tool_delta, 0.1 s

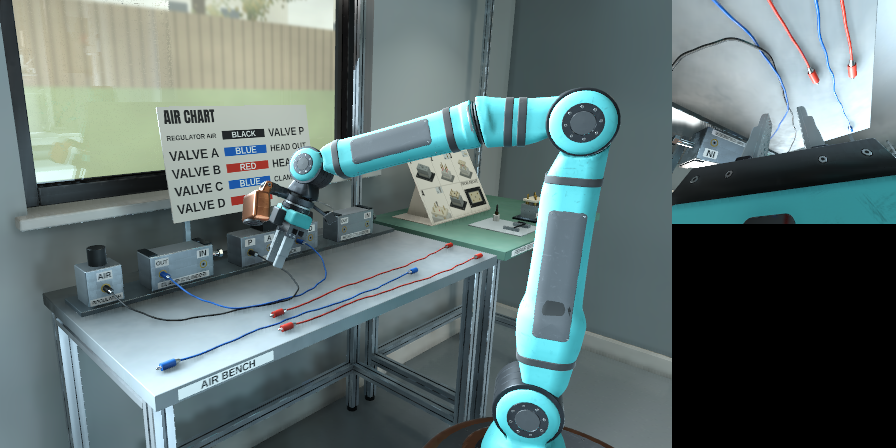R -133 373 1119, -37 91 -17, 43 1 -90, 36. Camera 483, 0 25 97, 100 -1 0

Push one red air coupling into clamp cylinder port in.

R506534517490500479500
